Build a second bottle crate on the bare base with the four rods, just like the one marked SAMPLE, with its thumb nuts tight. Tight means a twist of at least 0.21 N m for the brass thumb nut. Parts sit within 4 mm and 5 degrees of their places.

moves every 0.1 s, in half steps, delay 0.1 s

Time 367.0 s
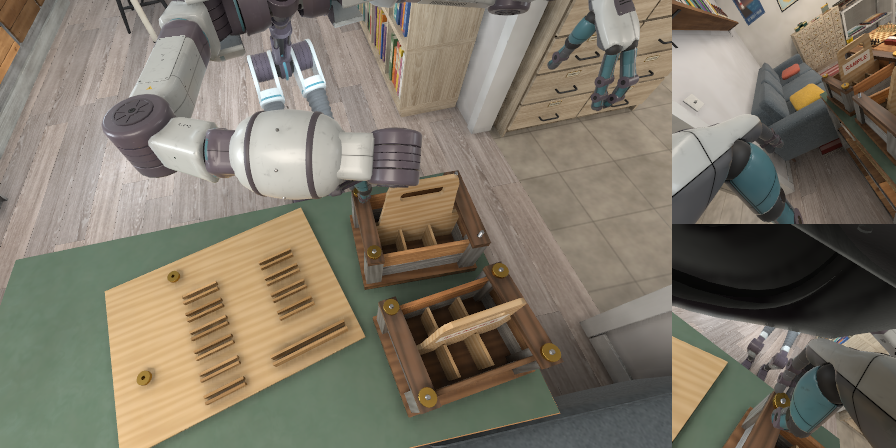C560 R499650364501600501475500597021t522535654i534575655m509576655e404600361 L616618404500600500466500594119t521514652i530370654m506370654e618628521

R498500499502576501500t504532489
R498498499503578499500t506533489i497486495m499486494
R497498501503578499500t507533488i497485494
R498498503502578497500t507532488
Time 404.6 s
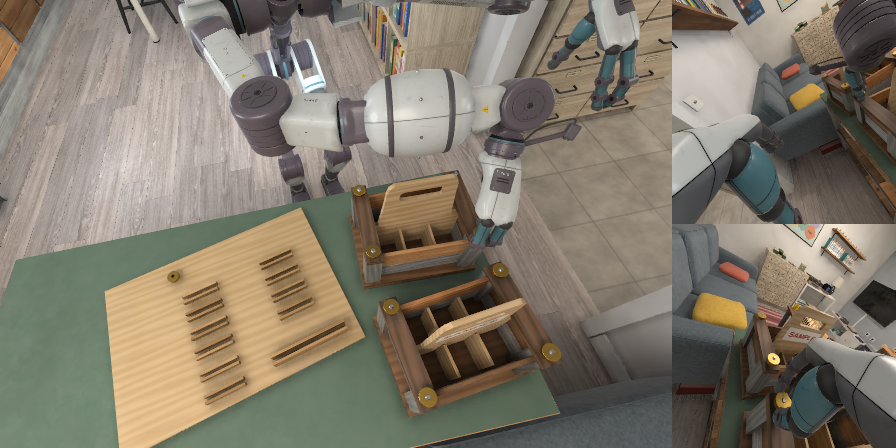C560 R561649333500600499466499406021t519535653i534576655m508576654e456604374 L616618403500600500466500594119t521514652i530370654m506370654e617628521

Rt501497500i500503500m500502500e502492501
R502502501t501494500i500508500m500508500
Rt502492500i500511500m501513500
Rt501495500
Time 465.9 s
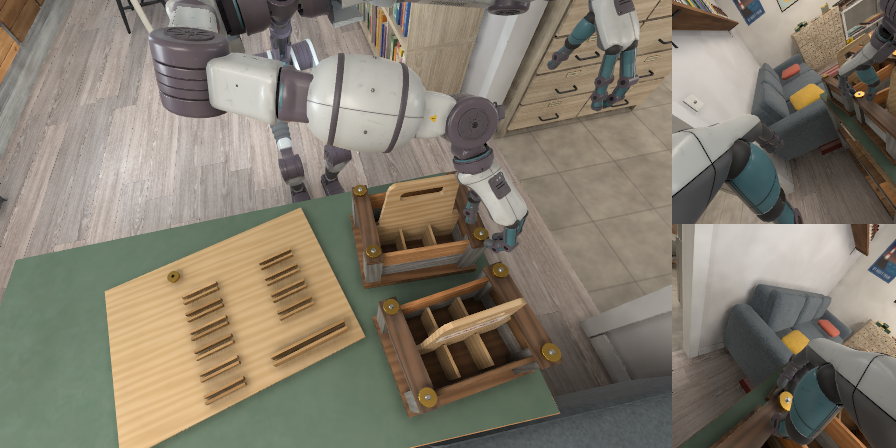C560 R562650335499600500559500420041t521527653i533588655m509589654e433576370 L616618403500600500466500594119t521514652i530370654m506370654e617628521

R495498493499442497500e467538481
R500500496499446497500e474540485
R501500498501448498500
R502502501503460499500t500502501i500496500m500497500
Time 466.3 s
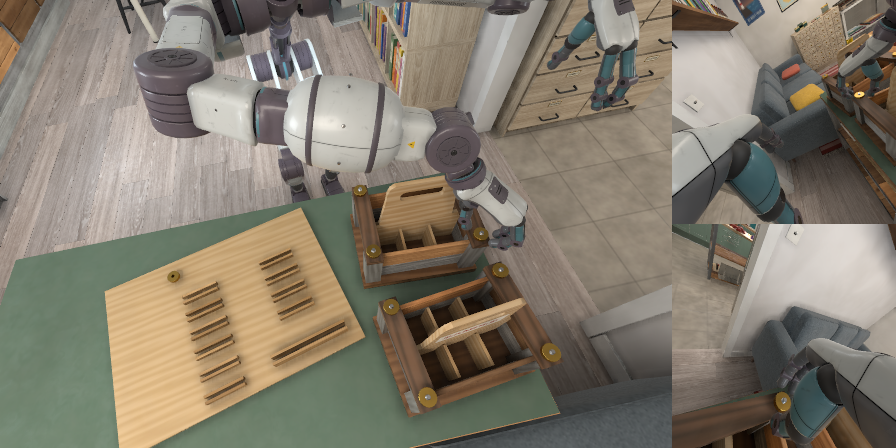C560 R561650333501600499587499450041t521527653i533588655m509589654e426583366 L616618403500600500466500594119t521514652i530370654m506370654e617628521

R500502500502480501500t500503501i500495500m500495500
R499500502t500504500
R500500504502500501500m500499500
Rt500508498i500496499m500497499
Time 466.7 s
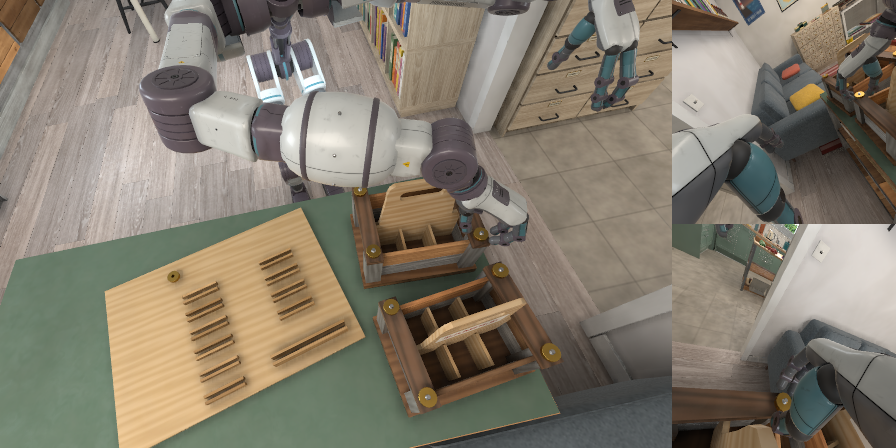C560 R561650334500600500595500467034t522530654i533584655m509584654e425589365 L616618403500600500466500594119t521514652i530370654m506370654e617628521

Rt500501500i501500500m500499500
R501500498
R499500497t500499501i500498500m500498500
R499502497500502500500t500503500i500495500m500495500
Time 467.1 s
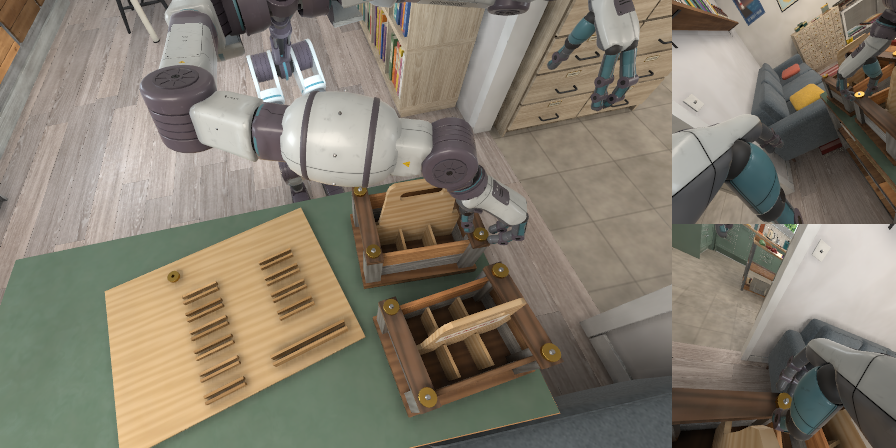C560 R561650334500600500594500467029t521533653i534583655m509583654e425589365 L616618403500600500466500594119t521514652i530370654m506370654e617628521

Rt500504500
Rt500505500i500495500m500501500
R500500500500502500500i500495500
Rt500499500i500495500
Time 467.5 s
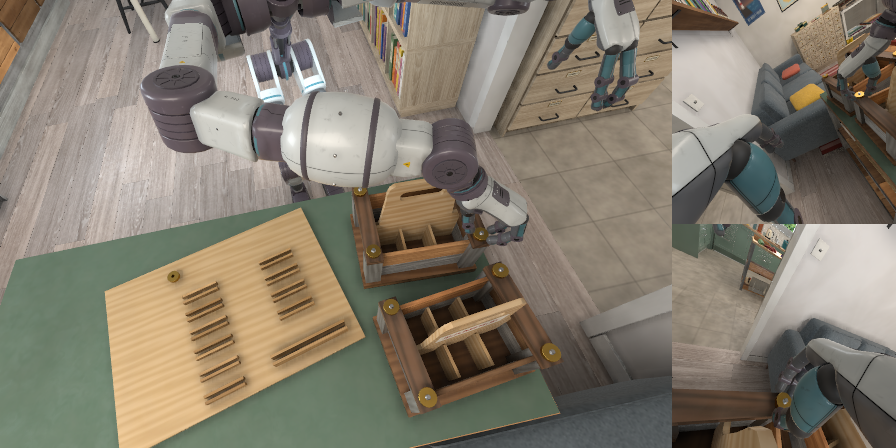C560 R562650334500600500594500466023t522536653i534578655m509581655e425589365 L616618403500600500466500594119t521514652i530370654m506370654e617628521

Ri500497500
Rt501513497i499494498m500494498
R498502499500510500500t502524493i498490496m499489496e501482503
R498500499498526499500t501518495i498493497m500492497
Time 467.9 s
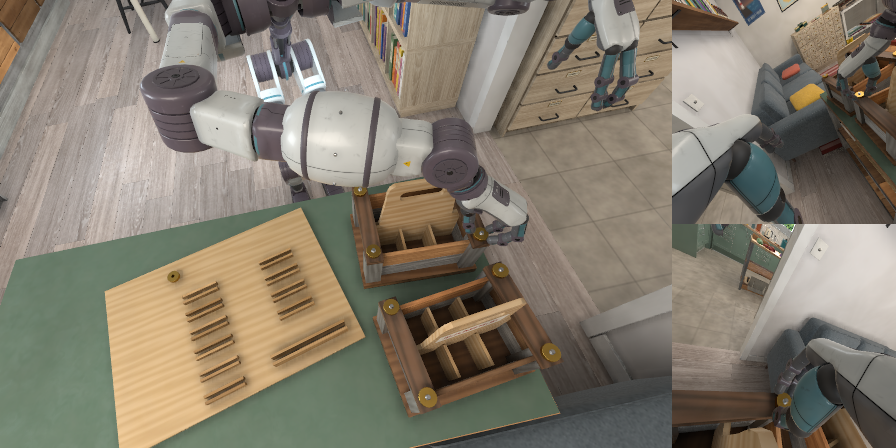C560 R562650334500600501594500465020t522537653i534574655m509581654e425589365 L616618403500600500466500594119t521514652i530370654m506370654e617628521

R501498498498536499500t502518495i498492497m499492498
R501498498498540499500t503521493i498490496m500490496
R502498497498542499500t505525492i498489496m499488496
R500498496498544499500t507528490i497488495m500487495e521462515
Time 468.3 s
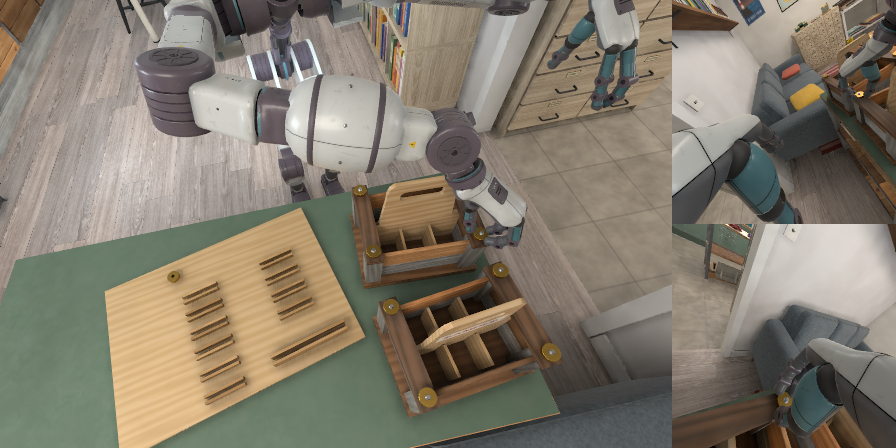C560 R562650334501600500581499441018t518539653i534573654m509581654e426582366 L616618403500600500466500594119t521514652i530370654m506370654e617628521

R500496496500546500500t510531488i497487495m499485494
R500496496499546502500t512532488i497487495
R501498498499534502500m499483493
R500498500499516502500t513532488
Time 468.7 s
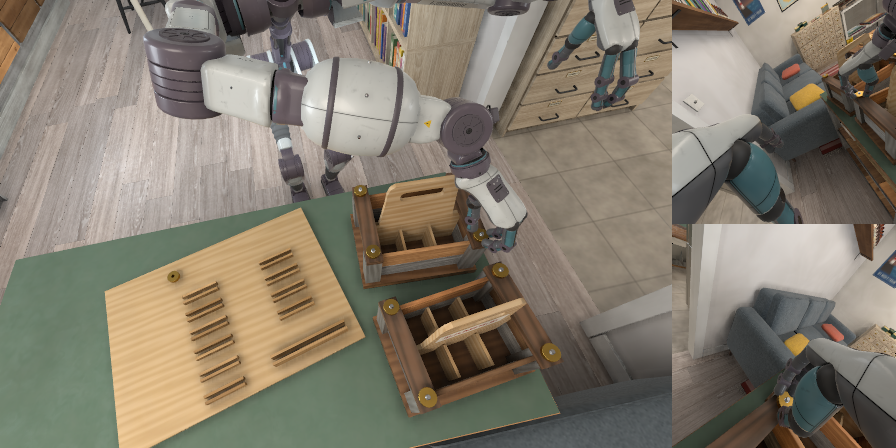C560 R562650334501600500558499419016t515540652i534572653m509582654e432576369 L616618403500600500466500594119t521514652i530370654m506370654e617628521

R498500499501506503500
R497500498i497487495m499480492
hold
Rt501528489m499479492
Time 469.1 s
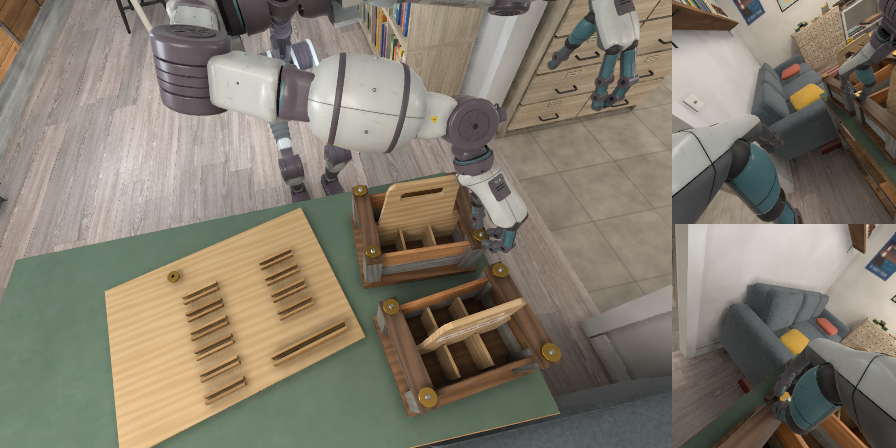C560 R562650334500600500555500416012t525544652i533570653m509582654e434575370 L616618403500600500466500594119t521514652i530370654m506370654e617628521

hold
R497500498500498500500t500514495i499494498m500489496
R497498498500496500500t500499500i500501500m500499500
R495498497500496500500m500501500
hold
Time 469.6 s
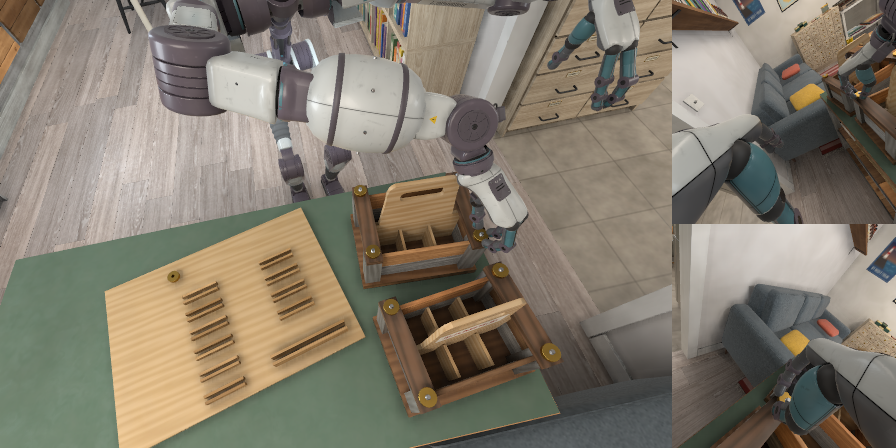C560 R562650334500600500557500418015t526542652i534571654m509583655e434575370 L616618403500600500466500594119t521514652i530370654m506370654e617628521

Rt499500500i499500500
R497498498t499499500i499500500m500501500
Rt499495500i500505500m500504500e499494502
Rt497488500i500514500m500509499
Rt497487501i500518500m500509499
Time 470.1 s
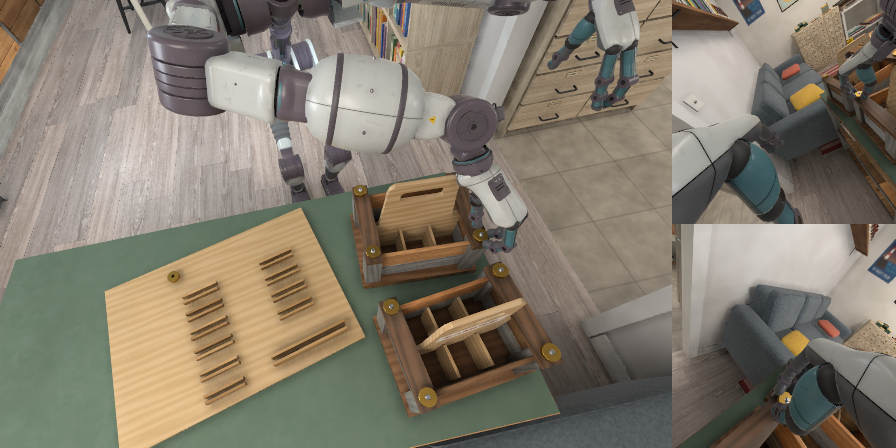C560 R562650334500600500557500418019t525540652i534574654m509585655e433575370 L616618403500600500466500594119t521514652i530370654m506370654e617629521

Rt497491501i499517500m500504500
Ri500505500m500499500
R502500501500482500500i500498500m500497500
R500500500499454497500m500497500e466524483
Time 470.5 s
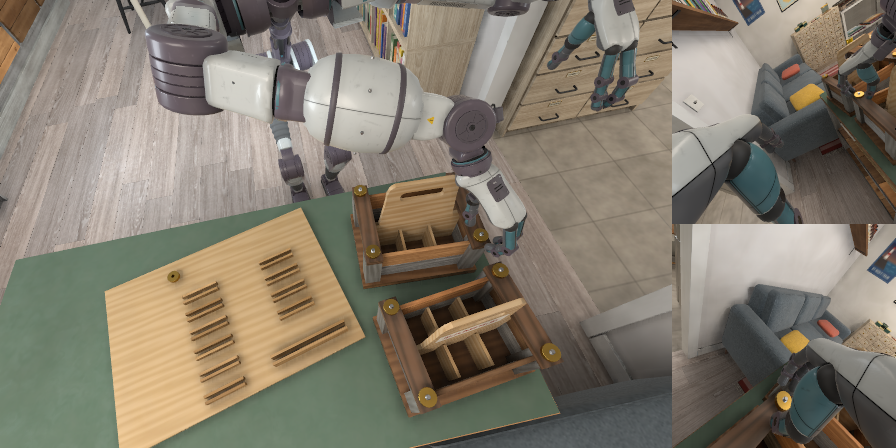C560 R561650333500600500557500418044t522528653i533593654m509592654e433574370 L616618403500600500466500594119t521514652i530370654m506370654e617629521

R498500496499438497500m500497500
R497498494499436497500
R498502496499440497500e473552482
R499502497501442498500
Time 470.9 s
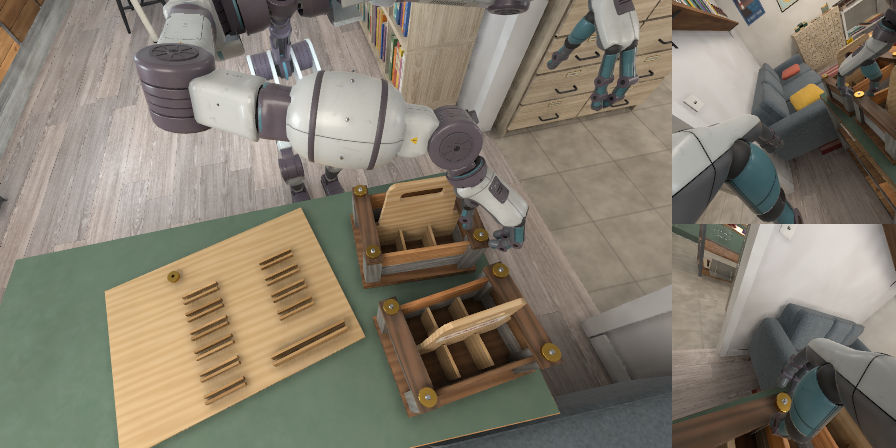C560 R561649333501600499585499447041t522528653i534588654m509589654e426582366 L616618403500600500466500594119t521514652i530370654m506370654e617628521

R502502501503454499500t500503500i500498501m500497500
R501504503503478502500t500505500i500497501m500495500
Ri500496500
Ri500498500m500499500
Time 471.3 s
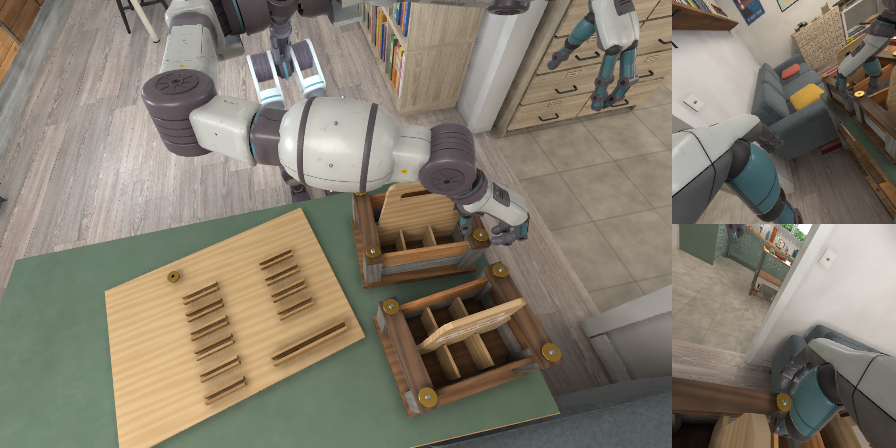C560 R561650333501600500597499475036t522530653i534587655m509586654e425591364 L616618403500600500466500594119t521514652i530370654m506370654e617628521

Rt500508498i500496499m500497499
Rt499500500i500499500m501500500
hold
Rm500501501
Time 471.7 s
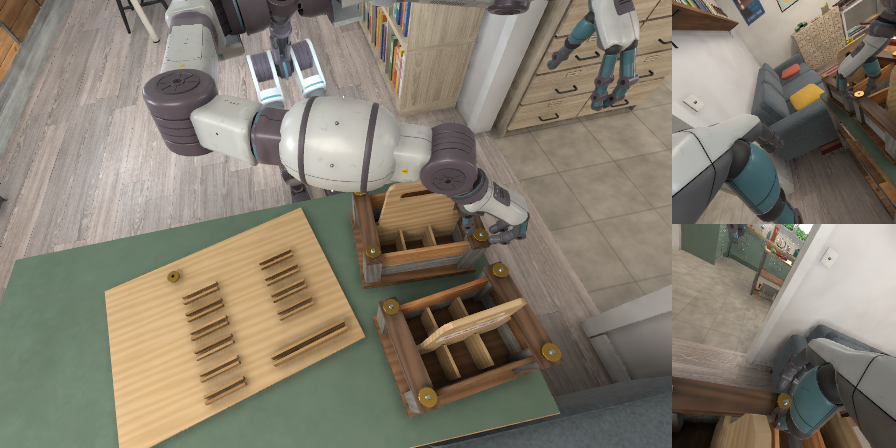C560 R561650333500600500597500475027t522536652i534583654m509583654e425591365 L616618403500600500466500594119t521514652i530370654m506370654e617628521

Rt500498500
R498498499
hold
R498500499
hold
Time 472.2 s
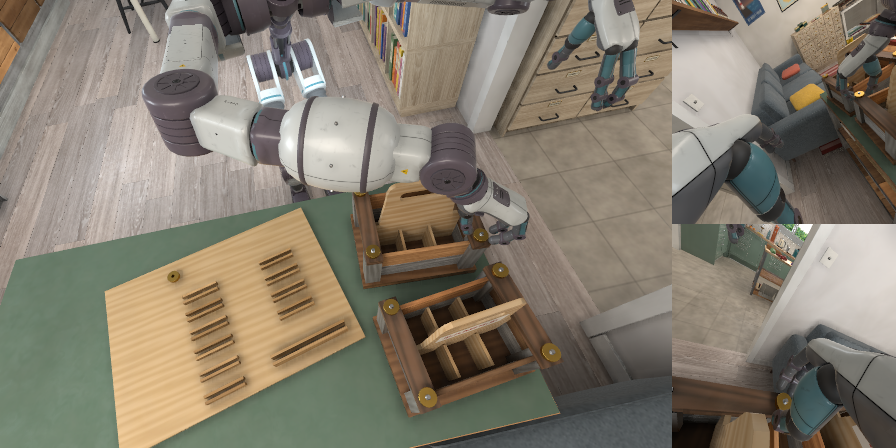C560 R561650333500600500597500475031t521532653i534584655m509584655e425591365 L616618403500600500466500594119t521514652i530370654m506370654e617628521

hold
Rt500501500i500498500m500498500
R500502500500502500500t500505500i500495500m500494500
hold
Ri500495500m500494499
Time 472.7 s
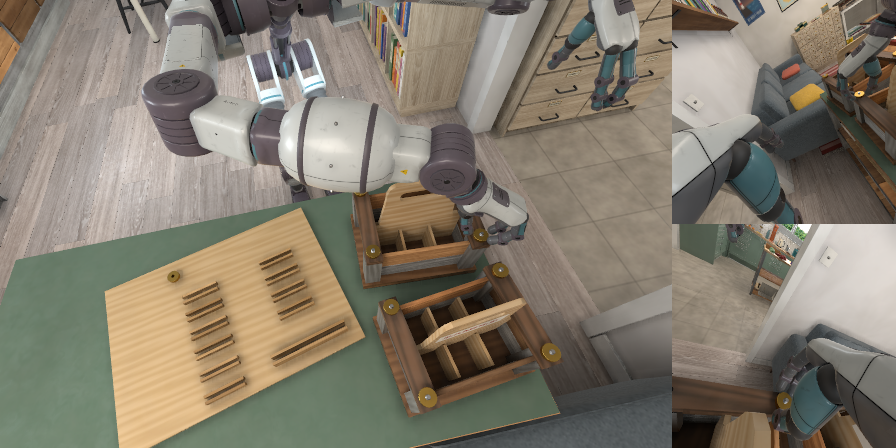C560 R561650333500600500597500474026t521534653i534581655m509581655e425591364 L616618403500600500466500594119t521514652i530370654m506370654e617628521

Rt500503500i500495500m500500499
R500500500499502502500t500499500i500495500
Ri500495500
R500500500500504500500t500506499i499497499m500495499
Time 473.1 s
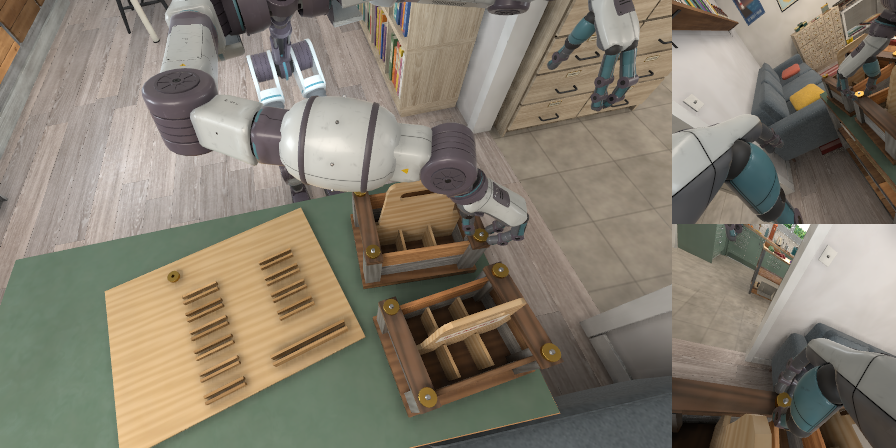C560 R561650333500600500596500474022t521536653i534576655m509581655e425590365 L616618403500600500466500594119t521514652i530370654m506370654e617628521

R500502500501516498500t502520495i498491497m499489497
R498500499501530498500t503531489i497486494m499484494e497464505
R498500499500540500500t503528490i498487495
R498498499498542499500t504529489i498487495m499484493
